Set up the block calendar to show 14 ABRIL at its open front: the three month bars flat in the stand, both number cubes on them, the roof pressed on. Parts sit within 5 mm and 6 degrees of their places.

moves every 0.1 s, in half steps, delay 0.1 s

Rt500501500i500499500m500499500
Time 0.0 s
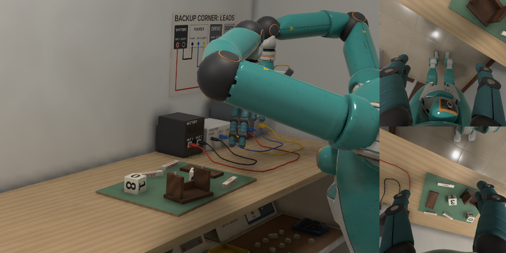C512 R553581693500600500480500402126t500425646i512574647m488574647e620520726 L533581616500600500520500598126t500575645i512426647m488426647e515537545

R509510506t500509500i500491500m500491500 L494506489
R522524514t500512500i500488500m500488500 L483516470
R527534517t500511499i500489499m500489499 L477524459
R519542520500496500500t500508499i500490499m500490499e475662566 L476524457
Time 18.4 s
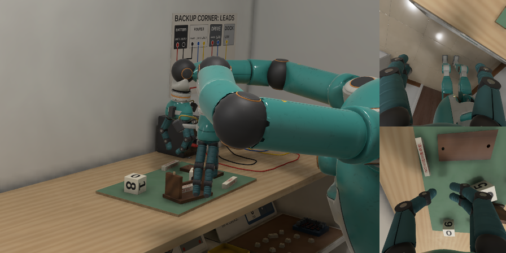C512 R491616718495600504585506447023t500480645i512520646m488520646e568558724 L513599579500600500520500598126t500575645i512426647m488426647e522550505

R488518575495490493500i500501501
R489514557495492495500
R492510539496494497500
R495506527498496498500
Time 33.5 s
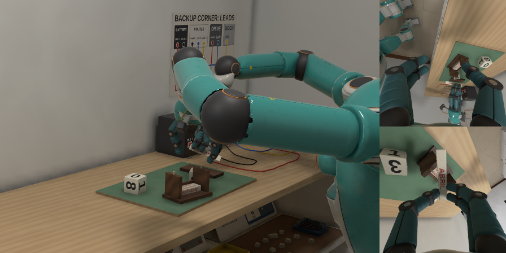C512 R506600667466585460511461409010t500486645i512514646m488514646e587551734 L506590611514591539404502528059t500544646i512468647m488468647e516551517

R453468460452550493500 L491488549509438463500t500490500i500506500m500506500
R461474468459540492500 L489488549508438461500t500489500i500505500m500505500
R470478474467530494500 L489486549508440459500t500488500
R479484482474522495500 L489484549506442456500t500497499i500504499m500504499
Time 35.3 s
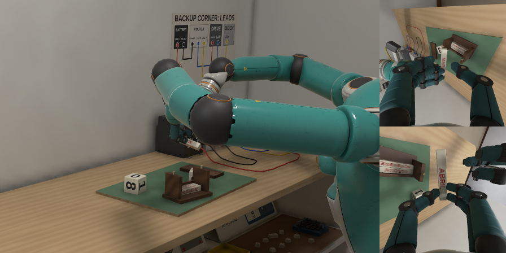C512 R495592658453569445477430432010t500486645i512514646m488514646e584554733 L501586641524569568453569445031t500525645i512477647m488476647e512556531

R500500500 L506538532505502497500
L508534532
L510524524
L505514515
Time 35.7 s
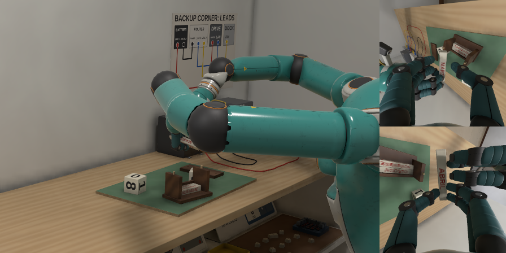C512 R495592658453569445477430432010t500486645i512514646m488514646e584554733 L503594647526567569454572448031t500525645i512477647m488476647e511561536

L503508507
hold
hold
hold
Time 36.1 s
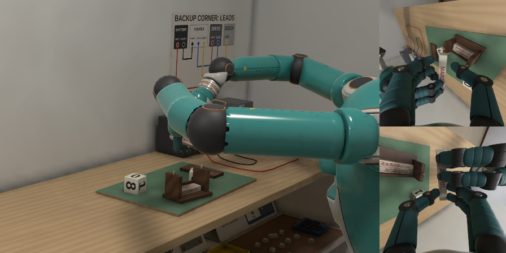C512 R495592658453569445477430432010t500486645i512514646m488514646e584554733 L504595649525567569454572448031t500525645i512477647m488476647e511561537

Lt500492500i500508500m500508500
Lt500489500i500512500m500512500
Lt500489500i500511500m500511500
Lt500497499i500503499m500503499
Lt500493497i500505498m500505498
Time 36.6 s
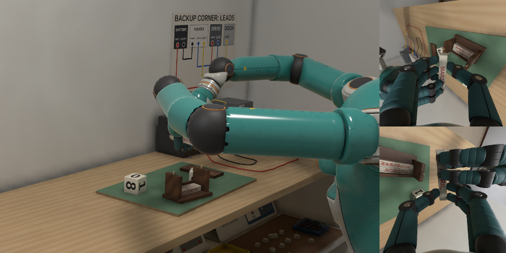C512 R495592658453569445477430432010t500486645i512514646m488514646e584554733 L503595649525567569454572448013t500515646i512486647m488486647e511561537

Lt500488495i500509496m500509496
Lt500488495
Li500510497m500509497
hold
hold
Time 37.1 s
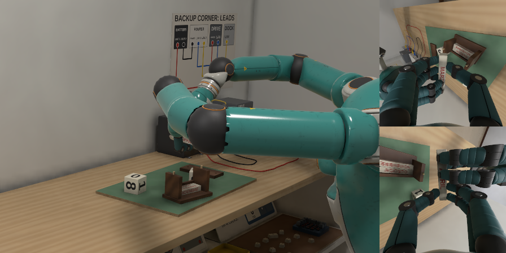C512 R495592658453569445477430432010t500486645i512514646m488513646e584554733 L503595649525567569454572448010t500514645i512487646m488486646e511561537

Rt500505498i500496499m500496499
Rt500501500i500499500m500499500
Rt500499500i500501500m500501500
Rt500497500i500503500m500503500
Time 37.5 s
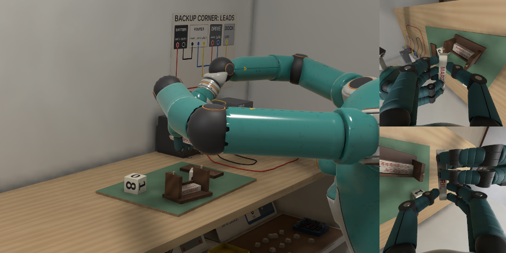C512 R495592658453569445477430432012t500485645i512515646m488514647e584554733 L503595649525567569454572448010t500514645i512487647m488487646e511561537

Rt500496500i500504500m500504500
Rt500494500i500506500m500506500
Rt500495500m500505500
Rt500496500
